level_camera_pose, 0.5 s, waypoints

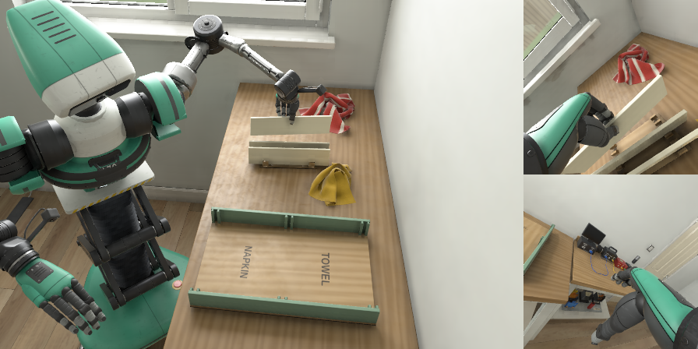R -355 772 467, 33 92 -20, 78 -39 -48, 96, tips 15 -12 123, 21 106 124, 4 106 125, -13 107 122, -28 104 102. L 104 827 1232, 0 100 0, -11 0 -99, 1, tips 17 -40 124, 20 -57 126, 4 -55 125, -12 -53 121, -27 -51 109. Base. Camera 975, 0 66 75, 100 0 0
R411693367533592480578461452096t500500500i500500500m500500500r500500500l500500500 L526707558500600500489500401001t500500500i500500500m500500500r500500500l500500500 B500500500

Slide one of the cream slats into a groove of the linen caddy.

L534702537500600500465500406000t501464479i500525488m501510495r501502499
